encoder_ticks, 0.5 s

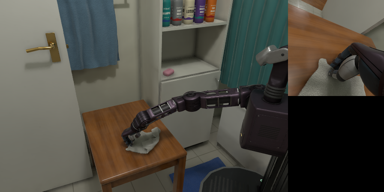R joints 80 -7 -97 37 -118 55 -128, 654 81 518, -7 -1 -100, 100 7 -7, 3, tips 12 25 104, 17 41 105, 3 39 105, -11 39 102, -23 40 91. Torso joints 299. Camera 239 829 1299, 34 -80 -49, -92 -38 -2
2960,1971,943,2474,711,2678,588,3,12,25,104,17,41,105,3,39,105,-11,39,102,-23,40,91,299

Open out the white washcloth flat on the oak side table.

3078,2102,960,2745,721,2803,700,0,14,40,100,16,33,102,4,35,104,-11,39,102,-23,40,91,299
